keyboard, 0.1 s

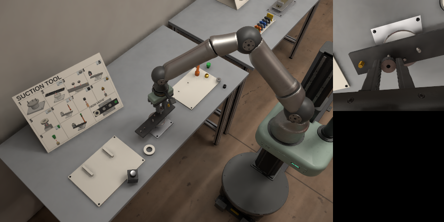R -11 1142 850, 0 100 0, -77 0 -64, 25. Base. Camera 1249, 1 81 59, 100 -1 0

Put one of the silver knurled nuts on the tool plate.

> a1 f2 x10
